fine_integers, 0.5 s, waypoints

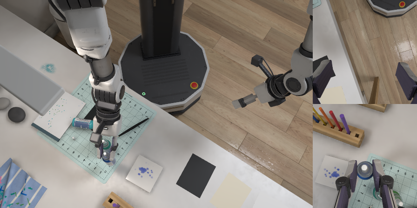R 652 -318 177, 60 -23 -77, -36 -93 0, 24. L 557 145 200, -22 -32 -92, -39 89 -21, 96. Camera 858 -200 1030, -37 7 -93, 18 98 0
65165,-31765,17669,27907,-5253,10173,2442,55707,14453,20047,5318,-27792,3943,9600

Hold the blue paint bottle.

59959,-21431,17527,29884,1209,10871,14,55397,7607,17887,8782,-24047,6759,8915
